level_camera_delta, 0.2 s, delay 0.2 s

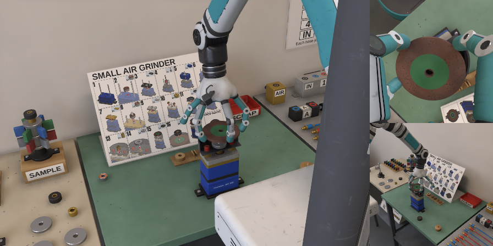R 64 579 891, 7 98 -19, -35 21 92, 158, tips 0 -58 146, 54 -16 146, 68 93 131, -69 95 129, -54 -16 146. Base. Camera 775, -3 53 85, 100 5 0

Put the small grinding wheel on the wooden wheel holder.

R572495522500500500499t500501500i493500499m501501499r500500500l507500499
